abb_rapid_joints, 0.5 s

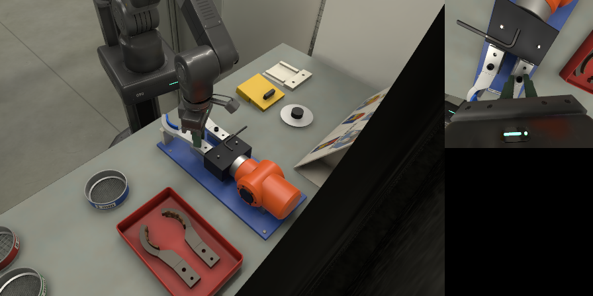R joints -4 39 90 0 52 139, 546 -32 96, 0 0 -100, 71 -71 0, 20. Torso joints 436. Base. Camera 1059 -277 723, -55 34 -76, 51 86 2
MoveAbsJ [-4.0,38.8,89.6,-0.2,51.6,139.0], vmax, fine, tool0;
g_MoveTo 20.1;
Set_torso [436.4];
Set_base [0.0,0.0,0.0];

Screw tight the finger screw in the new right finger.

MoveAbsJ [-4.0,38.7,89.8,-0.2,51.4,79.5], vmax, fine, tool0;
